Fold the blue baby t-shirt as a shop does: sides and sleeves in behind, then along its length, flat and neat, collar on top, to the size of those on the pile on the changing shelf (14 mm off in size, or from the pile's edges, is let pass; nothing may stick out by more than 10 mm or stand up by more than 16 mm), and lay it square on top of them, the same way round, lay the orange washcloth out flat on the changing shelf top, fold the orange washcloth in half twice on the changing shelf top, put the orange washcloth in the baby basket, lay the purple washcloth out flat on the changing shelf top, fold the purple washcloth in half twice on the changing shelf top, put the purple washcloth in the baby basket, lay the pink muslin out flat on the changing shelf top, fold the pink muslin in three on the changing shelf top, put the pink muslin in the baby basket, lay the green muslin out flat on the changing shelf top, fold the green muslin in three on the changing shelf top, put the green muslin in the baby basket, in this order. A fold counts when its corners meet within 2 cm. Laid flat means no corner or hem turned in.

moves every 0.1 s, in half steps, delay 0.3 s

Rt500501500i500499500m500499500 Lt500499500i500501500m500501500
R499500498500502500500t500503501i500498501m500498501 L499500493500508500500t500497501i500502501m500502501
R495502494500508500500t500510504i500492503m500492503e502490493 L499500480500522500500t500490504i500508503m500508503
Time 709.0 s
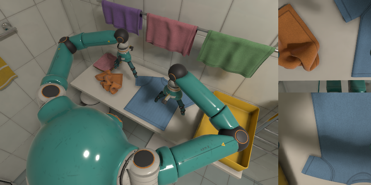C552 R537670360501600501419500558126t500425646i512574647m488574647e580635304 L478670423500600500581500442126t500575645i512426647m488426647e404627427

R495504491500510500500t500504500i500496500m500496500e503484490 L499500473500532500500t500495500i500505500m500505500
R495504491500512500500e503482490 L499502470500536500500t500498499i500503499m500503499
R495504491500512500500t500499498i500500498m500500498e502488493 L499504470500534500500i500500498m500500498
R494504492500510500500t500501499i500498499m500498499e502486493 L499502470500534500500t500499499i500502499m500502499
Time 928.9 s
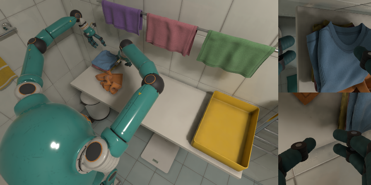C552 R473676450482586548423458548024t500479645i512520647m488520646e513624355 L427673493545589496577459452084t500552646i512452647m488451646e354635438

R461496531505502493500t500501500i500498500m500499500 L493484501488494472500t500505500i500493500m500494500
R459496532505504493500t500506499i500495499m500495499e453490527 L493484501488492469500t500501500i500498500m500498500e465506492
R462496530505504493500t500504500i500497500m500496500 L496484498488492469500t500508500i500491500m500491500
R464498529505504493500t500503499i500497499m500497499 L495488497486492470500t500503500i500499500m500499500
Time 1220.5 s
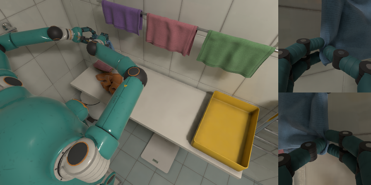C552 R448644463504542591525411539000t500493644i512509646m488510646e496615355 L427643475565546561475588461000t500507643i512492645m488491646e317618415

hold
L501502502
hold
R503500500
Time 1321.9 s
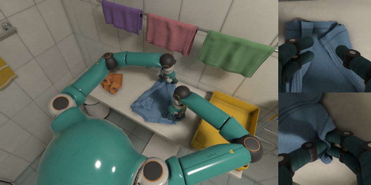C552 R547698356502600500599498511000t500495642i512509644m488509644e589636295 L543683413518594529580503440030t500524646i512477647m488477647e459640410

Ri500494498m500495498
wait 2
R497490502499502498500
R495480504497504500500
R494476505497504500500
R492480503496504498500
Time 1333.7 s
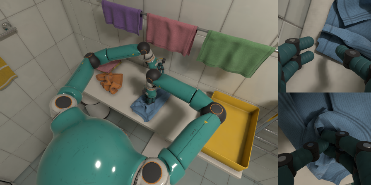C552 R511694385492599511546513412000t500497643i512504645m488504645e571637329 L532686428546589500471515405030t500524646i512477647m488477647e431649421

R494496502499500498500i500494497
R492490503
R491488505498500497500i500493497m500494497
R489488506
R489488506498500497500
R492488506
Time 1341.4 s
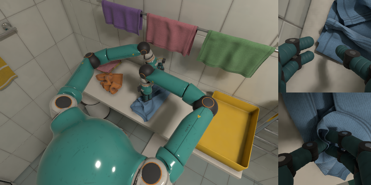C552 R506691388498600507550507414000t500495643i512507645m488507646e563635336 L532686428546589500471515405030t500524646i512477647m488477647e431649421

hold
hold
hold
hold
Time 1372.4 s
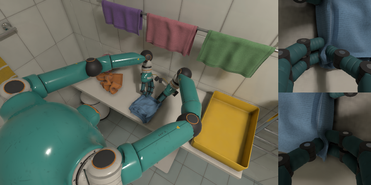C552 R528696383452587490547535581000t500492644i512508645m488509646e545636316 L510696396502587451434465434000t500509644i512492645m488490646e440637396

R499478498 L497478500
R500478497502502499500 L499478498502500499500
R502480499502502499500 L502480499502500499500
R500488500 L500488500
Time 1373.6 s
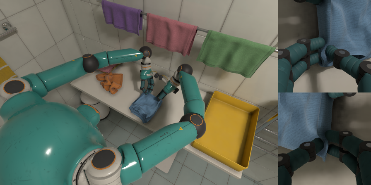C552 R527689383454588492548532582000t500492644i512508645m488509646e547633314 L510689396505588453433468433000t500508644i512492645m488491646e435635401

R493450491510508490500 L490452487514486489500
R494450489510508490500 L491450489514488489500
R494448489513506490500 L493448488514488489500
R492446486517504489500 L489446486518492488500
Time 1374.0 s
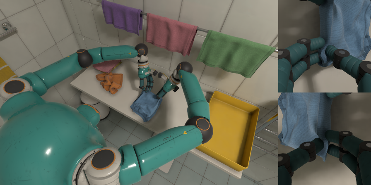C552 R527681382459591500554524581000t500492644i512508645m488509646e550629308 L509681394514591462437479425000t500508644i512492645m488490646e427633408

R489444486521500488500m500489496 L486442483520494487500
R485442484526498487500 L483440482522496485500
R482442484526496487500 L482442484523498487500
R483442488526496487500e508466458 L482444487523498487500m500511495
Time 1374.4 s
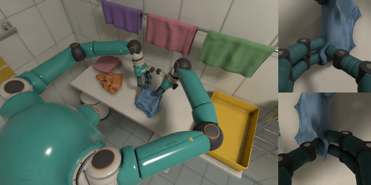C552 R525668379468594514558507581000t500492643i512508645m488509646e554621298 L507668391527594478442497418000t500508643i512492645m488490646e418625415

R484446492523498487500 L483448491520498487500
R482450499518498491500 L480450498515498490500
R476454509513496494500 L475452507511498494500
R468456518511496494500t500512495 L467454516509498495500
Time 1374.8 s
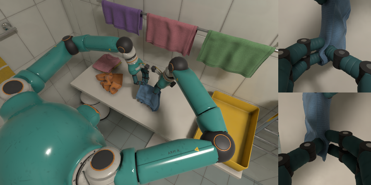C552 R521656377478592531556486582000t500492643i512508645m488509646e556614289 L503656389537593494445517418000t500508643i512492645m488490646e412617418

R460456524511498494500 L459456522508498494500
R454460529511498494500i500490496 L452460526508498494500
R450464530511498494500t500512494 L448462528509498495500
R450470530511498494500m500488495 L448470531509498495500
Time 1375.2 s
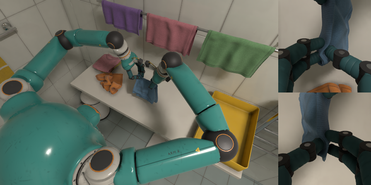C552 R515646381481590539553476581000t500492644i512508645m488509646e555610292 L496646392542591502447526419000t500508643i512492645m488490646e405612420

R451476531511498494500 L449476533509498495500
R452484533508498497500 L452486533508498497500
R452488533506498498500 L452488533506500498500
R451492534506500498500 L452490536504500499500
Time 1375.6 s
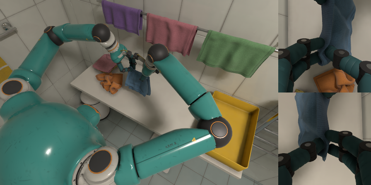C552 R506640387484588545551468580000t500492644i512508646m488509646e553608298 L487640398545589508450532420000t500508643i512492645m488490646e396609422

R451492534e475486546 L450492537504500499500
R449492536504500499500 L449492536504500499500
R447492537506498498500 L447492537504500499500
R447494537 L447494540504498499500
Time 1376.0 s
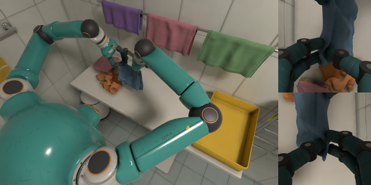C552 R494637396486586549550463579000t500492644i512508646m488509646e547606311 L475637406547587512451537421000t500507643i512492645m488490646e380608423

R447494540504500499500 L447494540504498499500
R447494540506500498500 L447494540504500499500
R447494540 L447496540504500499500
R447496537503500498500 L447496540504500499500
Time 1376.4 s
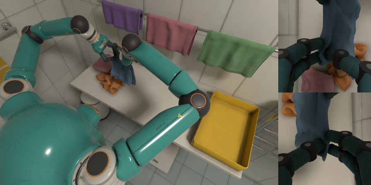C552 R484636403487585551549461578000t500492644i512508646m488509646e542604319 L465636414548587515452540422000t500507643i512492645m488490646e370608422

R449498538506500498500 L447498540504500499500
R450498537506500498500 L449498538504500499500
R452498539506500498500 L450498537506498501500
R452500539508500497500 L452498539509498498500
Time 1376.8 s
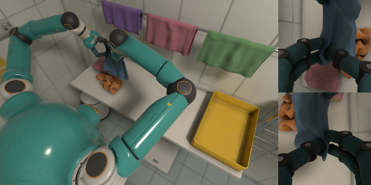C552 R473635412488583554548457577000t500492644i512508646m488509646e534602329 L454635422549585518452543424000t500507643i512492645m488490646e356608419

R452502539511498494500 L451502541511498494500t500489495
R451502541515498493500 L450504543512500493500
R452504546515498493500 L449502546514500492500
R452504549515498493500 L452504549514498492500
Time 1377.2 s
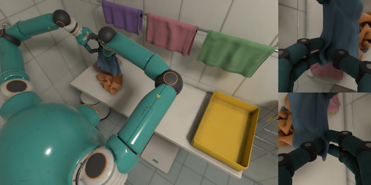C552 R463635420490581558547452575000t500492644i512508646m488509646e524601337 L444634431550584522453548425000t500507643i512492645m488490646e344607414

R453506550515500493500 L453504550512498493500
R459508551514500492500 L456506551512500493500
R463506550512498493500 L460506550512500493500
R468508546513498494500 L466506547513498494500
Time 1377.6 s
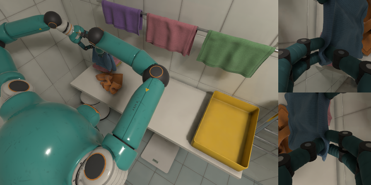C552 R451636432494574567542441569000t500492644i512508646m488509646e511601346 L432635443555577531458558431000t500507643i512492645m488490646e329603403

R475508546515498493500 L472506545515498493500
R482508542515498493500 L480508542512498493500
R490508539515500493500 L487510538512500493500
R500510538518500491500 L499510537517500489500
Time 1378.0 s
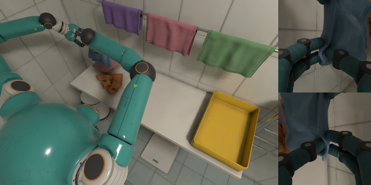C552 R445637442497569573539434564000t500492644i512508646m488509646e503602349 L426636452558572538461566436000t500507643i512492645m488490646e324600398

R508514539521500488500 L506514539520500487500
R516518543523500487500 L514518543523500487500
R519520546524500486500 L519518546524500486500
R523520548524500486500 L523520548524500486500
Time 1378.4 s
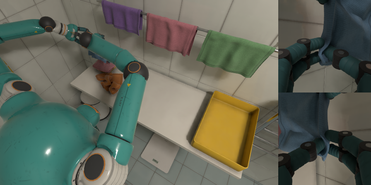C552 R443639452501558581532423555000t500493644i512508646m488509646e496606352 L424639462564561547467577445000t500507643i512492645m488490646e323600396

R526518548523500487500 L524518550522500485500
R529516549517500489500 L526514548515500490500e523536533
R530514550511500494500e492516503 L527512550511500494500e526536533
R534512552509500495500e475524507 L531508552509500495500e530540535
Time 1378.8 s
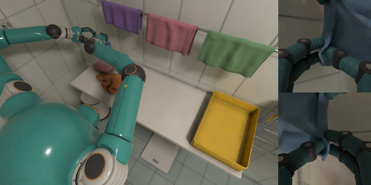C552 R448642462506543590523412540000t500493643i512508646m488509646e493611354 L429642473570545556476588459000t500507643i512492645m488490646e325606401

R533506551509502495500 L530508550509498495500e529538530
R519498531 L518498532e519524518
L507512509500500500500e509512508
R503500500
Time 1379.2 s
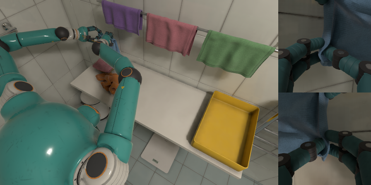C552 R454644472508537593520408535000t500493643i512508646m488509646e490615355 L435644482571539558479591464000t500507643i512492645m488490646e330613406

hold
hold
L498500501
hold
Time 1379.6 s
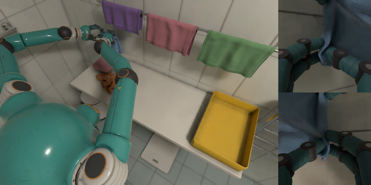C552 R456645474509535593519408533000t500493643i512508646m488509646e487617355 L437644485572538559480592466000t500507643i512492645m488490646e333615409

hold
hold
hold
hold
